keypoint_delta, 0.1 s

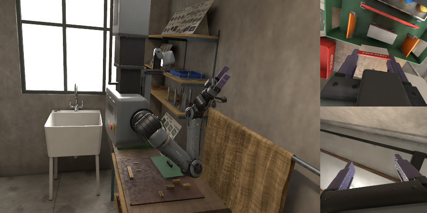R 325 108 1154, 41 -85 -32, 18 -27 95, 94. L -184 763 2148, 0 100 0, -90 0 -45, 69. Base. Camera 914, 2 25 97, 100 -8 0

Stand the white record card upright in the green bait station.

R500500500 L493499505508501509493499495 B500500500
